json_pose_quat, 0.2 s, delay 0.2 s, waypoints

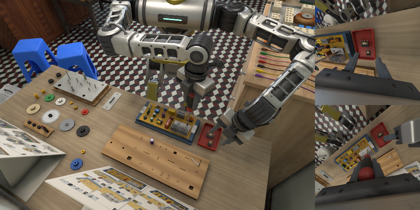R 405 126 176, 0 0 -100, 58 82 0, 29. L 441 248 50, -7 -34 -94, 52 79 -32, 50. Base. Camera 838 124 673, -61 -17 -77, -24 97 -2
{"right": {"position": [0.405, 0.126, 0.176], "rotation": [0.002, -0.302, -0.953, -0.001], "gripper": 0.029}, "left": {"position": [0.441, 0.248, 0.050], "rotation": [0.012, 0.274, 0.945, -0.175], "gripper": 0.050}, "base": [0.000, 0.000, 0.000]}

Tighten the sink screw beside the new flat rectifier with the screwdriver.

{"right": {"position": [0.405, 0.125, 0.176], "rotation": [0.002, 0.136, -0.991, -0.001], "gripper": 0.000}, "left": {"position": [0.440, 0.248, 0.050]}}
